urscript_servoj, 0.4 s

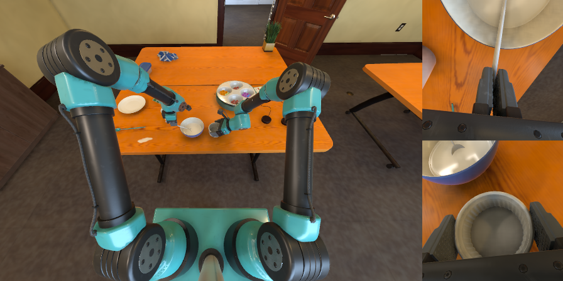R joints -1 57 97 77 33 37, 622 -25 45, 25 78 -58, 95 -31 0, 89. L joints -6 42 111 -38 37 136, 608 222 110, -1 3 -100, -99 -14 1, 6. Camera 42 0 750, 57 0 -82, 0 -100 0
servoj([-0.0241, 0.9890, 1.6887, 1.3358, 0.5696, 0.6530]) # right
rq_move(13) # right
servoj([-0.0995, 0.7325, 1.9343, -0.6643, 0.6382, 2.3809]) # left
rq_move(239) # left

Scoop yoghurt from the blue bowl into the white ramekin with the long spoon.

servoj([-0.0613, 1.0188, 1.6691, 1.3813, 0.5519, 0.6393]) # right
rq_move(39) # right
rq_move(255) # left
